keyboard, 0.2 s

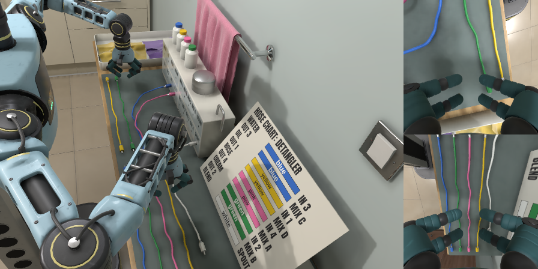R -28 683 482, 0 100 0, 94 0 34, 24, tips 19 -20 109, 19 20 109, -19 20 109, -19 -20 109. L -240 745 1077, 0 100 -2, -100 0 -1, 23, tips 19 19 109, 19 -20 109, -19 -20 109, -19 20 109. Base. Camera 1590, 7 69 72, 99 -10 0

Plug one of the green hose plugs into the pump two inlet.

L> a9 f2 w4 q4 x1
